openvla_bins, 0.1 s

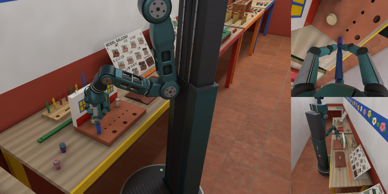R -221 95 1088, -3 86 51, 92 23 -33, 16, tips 0 -17 152, 14 8 152, -14 8 153. Base. Camera 774, 0 -85 -53

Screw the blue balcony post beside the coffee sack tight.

128 128 128 128 128 128 13 128 128 128 128 128 128 129 127 128 128 128 128
